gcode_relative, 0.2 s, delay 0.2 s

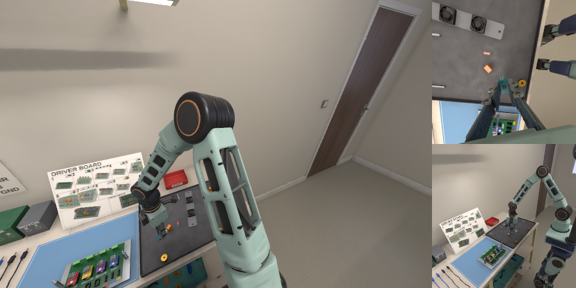R 415 157 94, 0 0 -100, -94 -35 0, 20. Base. Camera 1 95 742, 78 -38 -51, -44 -90 0

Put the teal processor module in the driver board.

G91 G1 X-1.3 Y11.5 Z3.7 A-0.1 B0.0 C-8.4 S0.0
